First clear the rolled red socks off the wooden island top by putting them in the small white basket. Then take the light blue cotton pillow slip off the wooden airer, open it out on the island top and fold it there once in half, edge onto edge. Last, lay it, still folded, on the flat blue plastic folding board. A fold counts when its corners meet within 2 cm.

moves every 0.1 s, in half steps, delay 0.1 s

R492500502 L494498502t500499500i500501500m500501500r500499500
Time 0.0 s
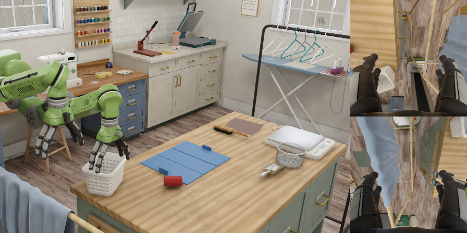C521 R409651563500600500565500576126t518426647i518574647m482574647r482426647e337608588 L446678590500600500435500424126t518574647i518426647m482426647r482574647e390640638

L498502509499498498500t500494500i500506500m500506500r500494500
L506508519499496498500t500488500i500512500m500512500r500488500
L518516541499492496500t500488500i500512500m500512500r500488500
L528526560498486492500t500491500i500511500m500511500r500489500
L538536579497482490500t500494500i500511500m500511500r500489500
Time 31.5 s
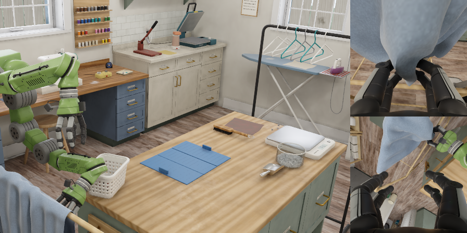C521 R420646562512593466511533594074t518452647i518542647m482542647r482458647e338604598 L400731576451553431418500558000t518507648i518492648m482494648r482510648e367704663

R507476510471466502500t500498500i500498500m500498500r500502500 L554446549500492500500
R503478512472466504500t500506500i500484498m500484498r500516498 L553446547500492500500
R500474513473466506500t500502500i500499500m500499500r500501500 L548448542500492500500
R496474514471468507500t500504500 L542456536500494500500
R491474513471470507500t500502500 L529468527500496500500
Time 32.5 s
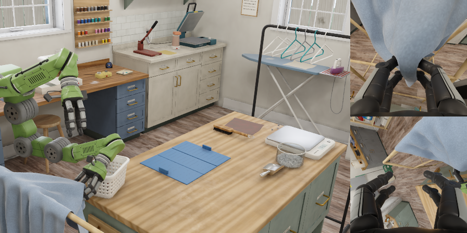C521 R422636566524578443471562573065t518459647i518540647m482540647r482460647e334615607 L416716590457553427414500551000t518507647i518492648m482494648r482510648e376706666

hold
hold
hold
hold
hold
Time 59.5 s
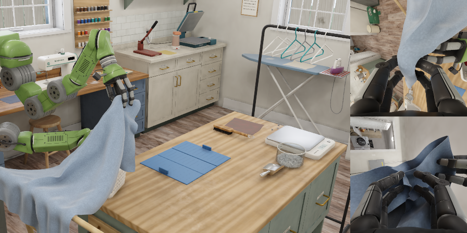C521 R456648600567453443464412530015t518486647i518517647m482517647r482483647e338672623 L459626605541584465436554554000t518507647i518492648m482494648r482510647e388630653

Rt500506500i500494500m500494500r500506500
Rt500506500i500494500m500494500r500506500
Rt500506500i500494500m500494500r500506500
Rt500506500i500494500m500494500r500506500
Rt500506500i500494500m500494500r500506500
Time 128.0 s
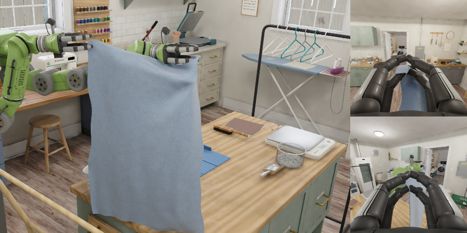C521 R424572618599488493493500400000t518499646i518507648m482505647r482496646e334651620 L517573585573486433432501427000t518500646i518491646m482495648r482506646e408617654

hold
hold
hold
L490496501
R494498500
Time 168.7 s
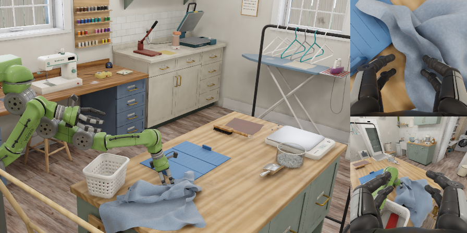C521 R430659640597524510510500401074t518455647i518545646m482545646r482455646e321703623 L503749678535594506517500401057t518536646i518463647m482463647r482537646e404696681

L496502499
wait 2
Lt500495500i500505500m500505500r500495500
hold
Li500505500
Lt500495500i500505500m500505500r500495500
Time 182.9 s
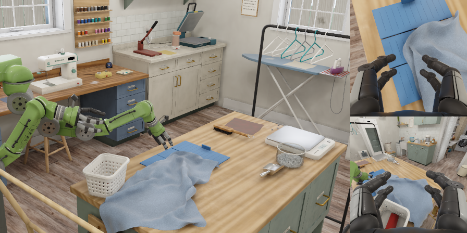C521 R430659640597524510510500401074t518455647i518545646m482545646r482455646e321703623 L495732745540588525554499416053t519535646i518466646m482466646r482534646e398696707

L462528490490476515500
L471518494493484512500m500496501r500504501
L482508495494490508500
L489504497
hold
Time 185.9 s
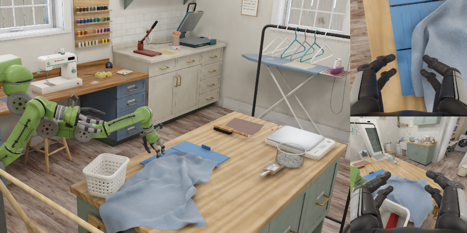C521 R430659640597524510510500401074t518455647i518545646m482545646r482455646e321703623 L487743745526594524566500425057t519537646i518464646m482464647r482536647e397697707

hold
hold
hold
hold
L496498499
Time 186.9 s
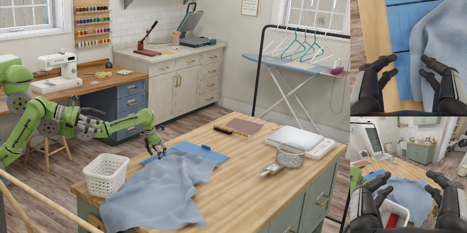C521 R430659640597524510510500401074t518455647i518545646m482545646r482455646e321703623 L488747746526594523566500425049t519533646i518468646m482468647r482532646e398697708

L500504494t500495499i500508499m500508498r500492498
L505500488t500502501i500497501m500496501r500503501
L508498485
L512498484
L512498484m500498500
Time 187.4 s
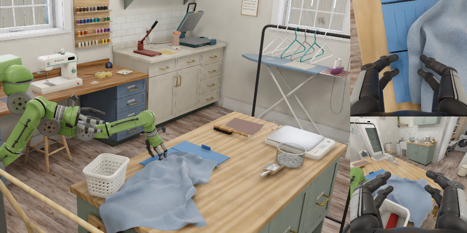C521 R430659640597524510510500401074t518455647i518545646m482545646r482455646e321703623 L490748744526594524566500425046t519531647i518469647m482469647r482530647e399696707

L509496487
hold
hold
hold
hold
L496502499
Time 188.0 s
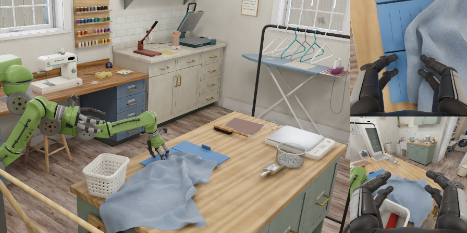C521 R430659640597524510510500401074t518455647i518545646m482545646r482455646e321703623 L492747742527593524566500425047t519532647i518469647m482469647r482531647e400695706

L498506499
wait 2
L496500499r500502500
hold
Lt500497500i500503500m500503500r500498500
Lt500495500i500505500m500505500r500496500
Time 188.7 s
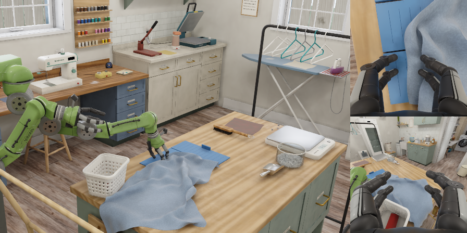C521 R430659640597524510510500401074t518455647i518545646m482545646r482455646e321703623 L492748742527593523566500425046t519531647i518469647m482469646r482531646e400695706

Lt500495500i500505500
Lt500494500i500505500m500505500r500496500
Lt500495500i500505500m500505500r500496500
Lt500494500i500505500r500496500
Lt500494500i500505500m500504500r500496500
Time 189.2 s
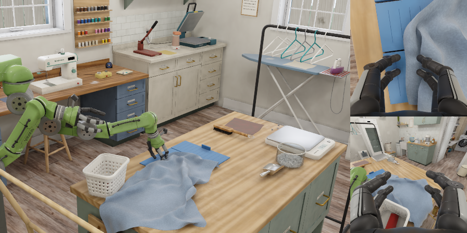C521 R430659640597524510510500401074t518455647i518545646m482545646r482455646e321703623 L492748742527593523566500425030t519522647i518476647m482475646r482525646e401695706

Lt500494500i500505500m500504500r500496500
Lt500494500i500505500m500504500r500496500
Lt500495500i500505500m500504500r500496500
Lt500495500i500505500m500504501r500496501
Lt500495500i500505500m500504501r500496501
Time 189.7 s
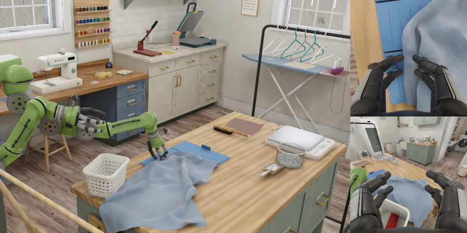C521 R430659640597524510510500401074t518455647i518545646m482545646r482455646e321703623 L492748742527594523566500425014t519514647i518483647m482480646r482521646e400695706

Lt500495500i500505500m500505500r500496500
Lt500495500i500505500m500506500r500494500
Lt500495500i500505500m500506500r500494500
Lt500495500i500506500m500505500r500495500
Lt500495500i500506500m500506500r500494500
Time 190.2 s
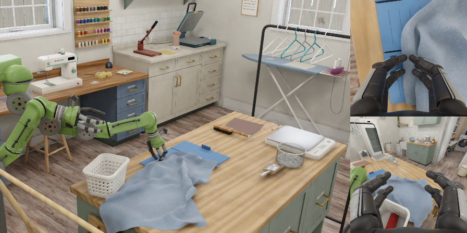C521 R430659640597524510510500401074t518455647i518545646m482545646r482455646e321703623 L492748742527594523566500425000t519506647i518490647m482486647r482515647e401695706

Lt500494500i500506500m500507500r500494500
Li500507499m500507499r500494499
Li500508499m500507499r500493499
Lm500508499r500493499
Li500508498r500493499
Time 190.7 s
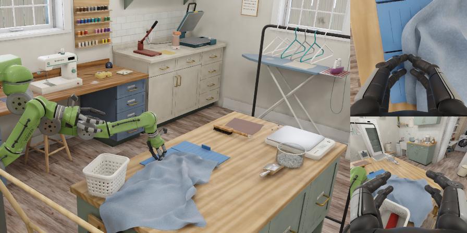C521 R430659640597524510510500401074t518455647i518545646m482545646r482455646e321703623 L492748742526594524566500425000t519504649i518492649m482491648r482508647e401695706

Lm500507499r500494500
Lm500508499r500494500
Lt500495498i500507497m500505499r500496499
Lt500500499i500502498m500499500r500501500
L498500499t500513500i500489499m500487500r500514500
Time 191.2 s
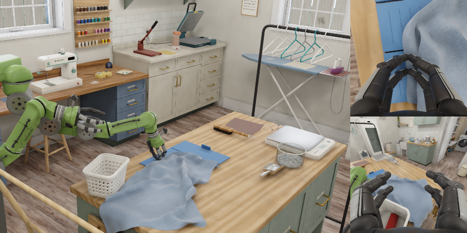C521 R430659640597524510510500401074t518455647i518545646m482545646r482455646e321703623 L492748742527593524566500425000t519505649i518493649m482494648r482506648e401695706

Lt500525498i500477498m500476499r500524499
Lt500525498i500475498m500474499r500526499
Lt500517498m500476498r500524498
Li500491499m500482498r500518498
L496498501m500488498r500513499
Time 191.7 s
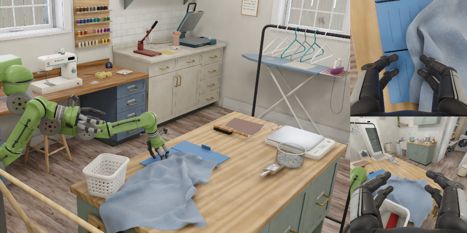C521 R430659640597524510510500401074t518455647i518545646m482545646r482455646e321703623 L492748742526594523566500425048t519532647i518468647m482465646r482534646e400695706

Lm500499500r500507500
Lm500505501r500497501
Lm500507501r500494501
Lr500492501
Lr500494501
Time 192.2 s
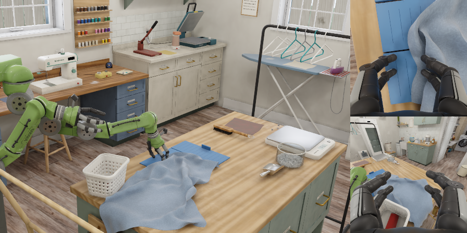C521 R430659640597524510510500401074t518455647i518545646m482545646r482455646e321703623 L492748742527593523566500425050t519533647i518467646m482466646r482535646e400695706

hold
Lr500497500
hold
L498502499
L498504499
L498504499
Lr500501500
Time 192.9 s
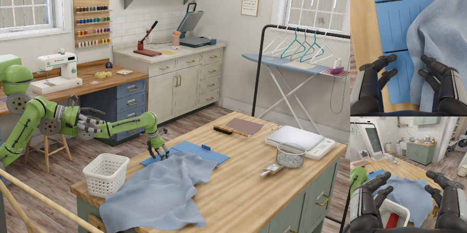C521 R430659640597524510510500401074t518455647i518545646m482545646r482455646e321703623 L492748742527593523566500425050t519533647i518467646m482467646r482531646e401695706

Lr500501501
Lm500501501r500502501
L496504499502500501500
L498502499506500507500r500503501
L496500499509500510500
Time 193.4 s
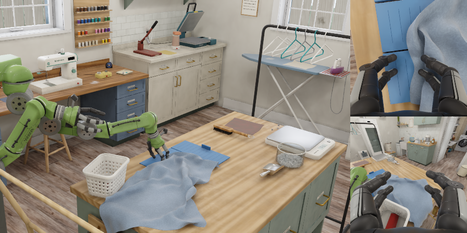C521 R430659640597524510510500401074t518455647i518545646m482545646r482455646e321703623 L492748742525593525566502425050t519533647i518467646m482467647r482531646e402694706

L488500508
L478502519r500503501
L471504527
L464504534
L463504536r500499500
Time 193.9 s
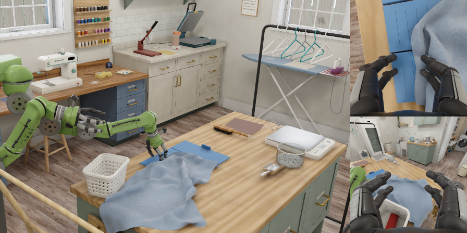C521 R430659640597524510510500401074t518455647i518545646m482545646r482455646e321703623 L488748747523593527566505425050t519533647i518467646m482467647r482535647e399696707

Re500500500 L463504536e481526514
L466504535r500498499
L472504527r500497499
L482504516
L491502505r500497500
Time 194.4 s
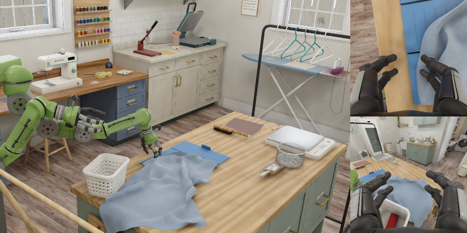C521 R430659640597524510510500401074t518455647i518545646m482545646r482455646e321703623 L481748754523593527566505425050t519533647i518467646m482467647r482534646e395700710

hold
hold
L496494501t500499500i500501500m500502500r500498501
L496488501t500493500i500507500m500508499r500494500
L499486498t500488500i500512500m500513499r500489500
L502488493499500498500t500488500i500512500m500513500r500488500
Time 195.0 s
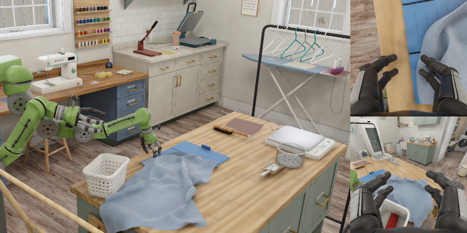C521 R430659640597524510510500401074t518455647i518545646m482545646r482455646e321703623 L481747754522594527566506425043t519529647i518470647m482471647r482530646e395700710

L507492488t500488500i500512500m500512500r500488500
L510496485497500497500t500495500i500505500m500505500r500490500
L512498484497500497500t500495500i500505500m500505500r500495500
L514500483496500495500t500499500i500502500r500499500
L514498483496500495500t500494498i500509497m500509497r500493497
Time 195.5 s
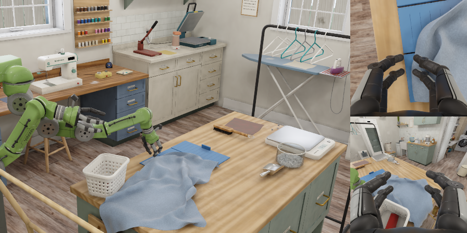C521 R430659640597524510510500401074t518455647i518545646m482545646r482455646e321703623 L484746751524594526566503425018t519516647i518483647m482484647r482516646e397698710

L514498483494500495500t500499500i500502500m500501500r500498500
L512498484t500496499i500505498m500505498r500494498
L511500486497500497500t500502501i500498501m500497501r500502501
L506504492i500499501m500497501r500502501
L501508496
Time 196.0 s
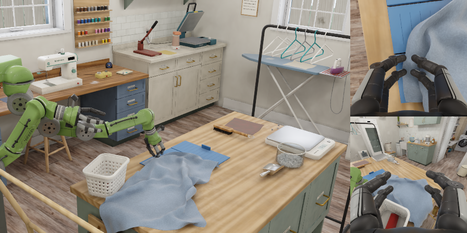C521 R430659640597524510510500401074t518455647i518545646m482545646r482455646e321703623 L489747747527594523567499425010t519513646i518487645m482488646r482512645e398697709

L498510499
L496508499
L496504499
hold
hold
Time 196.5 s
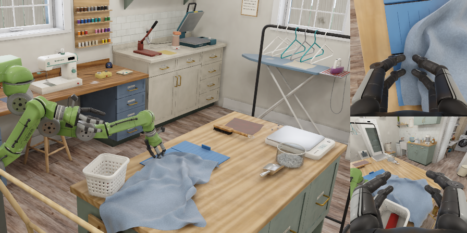C521 R430659640597524510510500401074t518455647i518545646m482545646r482455646e321703623 L489748747528593523566498425013t519515647i518486647m482486646r482514646e398697709

L497502497t500503500i500497500m500495501r500503500
L499502496t500508500i500491500m500488500r500510500
L500502494t500514500i500486500m500481500r500516500
L500502494t500517500i500483500m500473500r500520500
L500502494t500518500i500481500m500468499r500525500
L499502496t500515500i500483500m500468498r500527499
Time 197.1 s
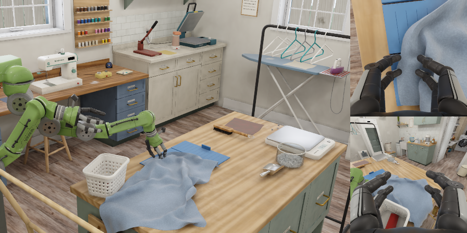C521 R430659640597524510510500401074t518455647i518545646m482545646r482455646e321703623 L490748746528593523566498425044t519531647i518471647m482470645r482529646e399697708

L499502496m500473497r500523498
L501502496i500494500m500482498r500516498
L503500495m500504502r500509499
L501498496t500498500i500502500r500502501
L500498494t500492499i500511499m500519503r500485502
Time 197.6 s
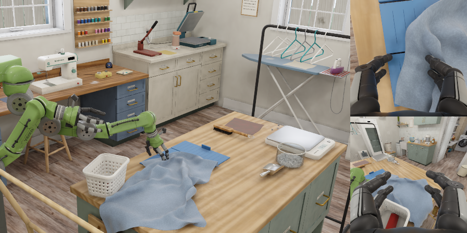C521 R430659640597524510510500401074t518455647i518545646m482545646r482455646e321703623 L491749745527594522566498425069t519543647i518457647m482444644r482555645e400696708

L500498494t500486498i500521497m500524500r500473500
L500498494t500484497i500523495m500527498r500469498
L502500493t500508501i500491501m500507501r500498501
L504500493m500498501
L503500495m500491501r500516502
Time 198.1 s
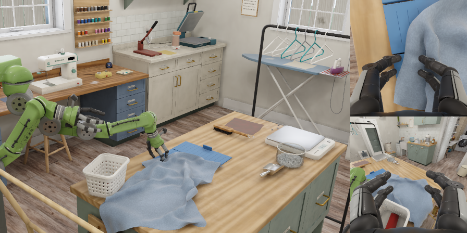C521 R430659640597524510510500401074t518455647i518545646m482545646r482455646e321703623 L492749743527593523566499425047t519534646i518471645m482465646r482531645e401695707

L500500494m500495500r500514501
L500502494r500512501
L500502494r500509500
L500502494
Li500499500
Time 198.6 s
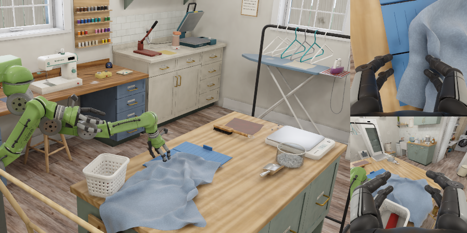C521 R430659640597524510510500401074t518455647i518545646m482545646r482455646e321703623 L493749742528593522566498425069t519543647i518458647m482458647r482546647e401694707

hold
L498500499r500501500
hold
Lr500499501
Lt500497500i500503500m500503500e502486501
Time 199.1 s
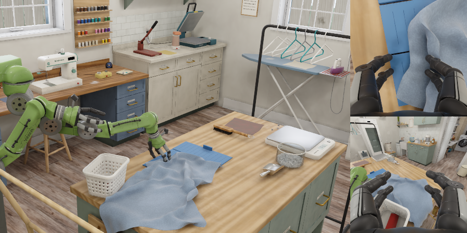C521 R430659640597524510510500401074t518455647i518545646m482545646r482455646e321703623 L493749742528593522566498425070t519543647i518457647m482457647r482547646e401694707

L496494499t500492500i500508500m500508500r500492501
L496490499t500490500i500510500m500500499r500488500
L496490495500496500500t500495500i500505500m500499500
L497490488500490500500t500499500m500501500r500500499
L495494485502488501500t500492499i500511498m500514499r500492499
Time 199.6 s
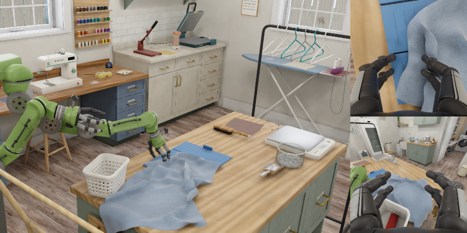C521 R430659640597524510510500401074t518455647i518545646m482545646r482455646e320703623 L493747741527594523569498427054t519535647i518465647m482458647r482536647e402692706

L495496483502486501500t500498500i500502500m500502500r500497500
L495496483502486499500i500501500m500505500r500496500
L493496483500486500500m500502500r500499500
L494500487501490502500t500501500
L496504493501494502500
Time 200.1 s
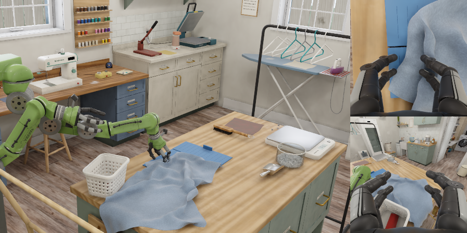C521 R430659640597524510510500401074t518455647i518545646m482545646r482455646e320703623 L493747737523594527577500436048t519532647i518468647m482467646r482533646e403691703

L497508497m500501500
L498506499
L496504499
hold
L496504499
